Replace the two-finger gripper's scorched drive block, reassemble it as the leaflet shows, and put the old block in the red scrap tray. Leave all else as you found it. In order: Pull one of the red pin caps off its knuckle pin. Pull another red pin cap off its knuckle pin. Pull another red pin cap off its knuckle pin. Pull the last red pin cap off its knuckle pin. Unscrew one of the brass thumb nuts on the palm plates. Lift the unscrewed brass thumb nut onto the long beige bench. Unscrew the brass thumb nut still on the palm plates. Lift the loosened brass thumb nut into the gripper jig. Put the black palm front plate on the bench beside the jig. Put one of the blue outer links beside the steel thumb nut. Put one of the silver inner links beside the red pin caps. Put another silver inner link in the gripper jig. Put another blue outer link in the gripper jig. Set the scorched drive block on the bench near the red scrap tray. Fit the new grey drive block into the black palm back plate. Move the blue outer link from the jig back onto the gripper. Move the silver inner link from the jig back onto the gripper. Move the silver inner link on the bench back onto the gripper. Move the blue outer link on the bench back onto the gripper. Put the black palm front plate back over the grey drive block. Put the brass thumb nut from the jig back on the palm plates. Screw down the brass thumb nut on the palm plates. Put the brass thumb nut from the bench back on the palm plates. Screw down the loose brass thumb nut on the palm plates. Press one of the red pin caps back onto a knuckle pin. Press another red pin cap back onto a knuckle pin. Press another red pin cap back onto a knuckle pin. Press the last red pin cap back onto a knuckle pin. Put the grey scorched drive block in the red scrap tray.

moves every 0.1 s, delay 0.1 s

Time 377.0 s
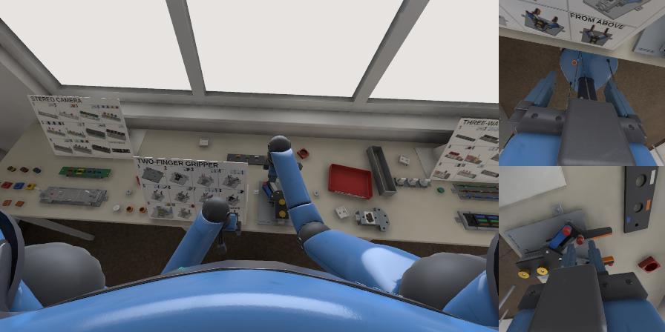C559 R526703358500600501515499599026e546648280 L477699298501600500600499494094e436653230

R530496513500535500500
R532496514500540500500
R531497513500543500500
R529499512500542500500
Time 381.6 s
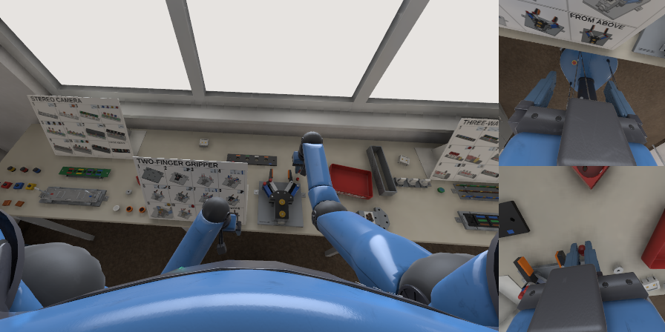C559 R558713372501600501600499495014e556642294 L477699298501600500600499494094e436653230

R498476498499498500500
R496482495499495500500
R493487491499493500500
R489491486500489500500
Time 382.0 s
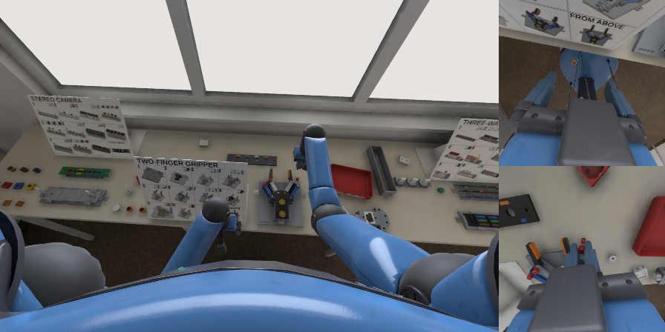C559 R557703371501600500600499500014e555643291 L477699298501600500600499494094e436653230

R486495481500485500500
R484499477500484500500
R484503475500484500500
R487506479500486500500
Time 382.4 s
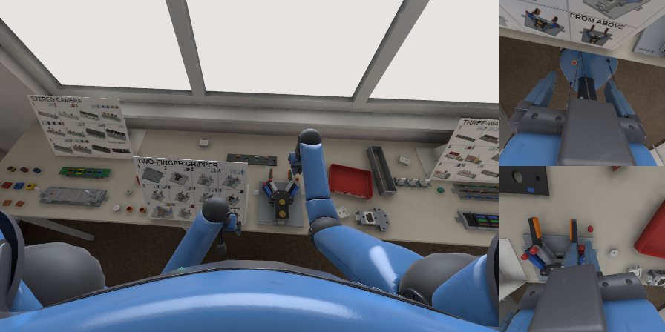C559 R551702362501600501597499522014e554647283 L477699298501600500600499494094e436653230

R490507485500489500500
R494510491500493500500
R498512496499496500500
R500507499
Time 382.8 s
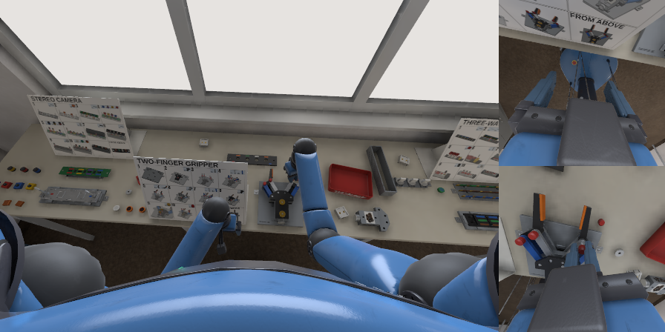C559 R547706356501600501593499536014e552650276 L477699298501600500600499494094e436653230

hold
hold
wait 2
R500501500
R500502499500499500500
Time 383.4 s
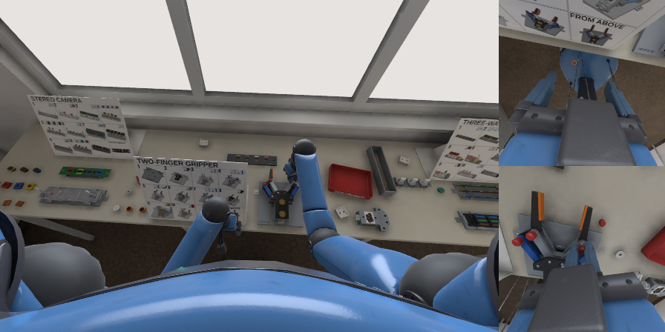C559 R547707356501600500593499537014e552650276 L477699298501600500600499494094e436653230

R500503499
R500504499
R500505499
R500505500
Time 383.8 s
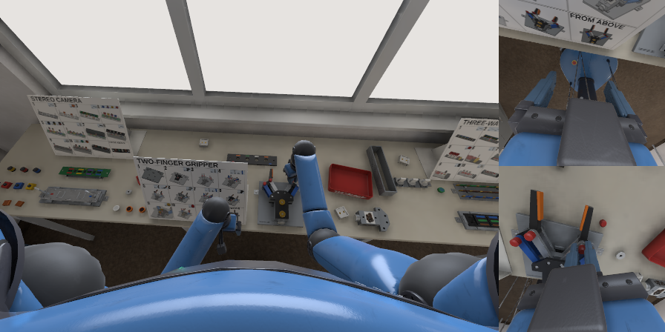C559 R547708355501600500592499538014e552650276 L477699298501600500600499494094e436653230

R500504500
R499504500
R499504500
hold
